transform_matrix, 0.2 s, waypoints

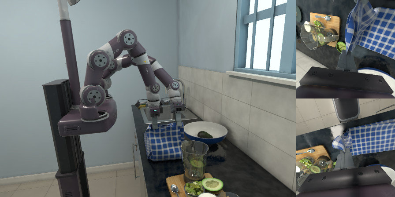R 359 -99 1120, 0 0 -100, 5 100 0, 4. L 495 -103 1118, 0 -44 -90, 0 90 -44, 4. Camera 213 -1038 1513, 12 96 -24, 99 -14 -6
right matrix: -0.999 0.053 0.002 0.359 0.053 0.999 -0.003 -0.099 -0.002 -0.003 -1.000 1.120; gripper: 0.004
left matrix: -1.000 -0.004 0.000 0.495 -0.004 0.899 -0.438 -0.103 0.001 -0.438 -0.899 1.118; gripper: 0.004

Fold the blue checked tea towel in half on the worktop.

right matrix: -0.999 0.053 0.000 0.359 0.053 0.999 0.003 -0.076 0.001 0.003 -1.000 1.122; gripper: 0.000
left matrix: -1.000 -0.004 -0.002 0.496 -0.003 0.900 -0.436 -0.083 0.004 -0.436 -0.900 1.120; gripper: 0.000
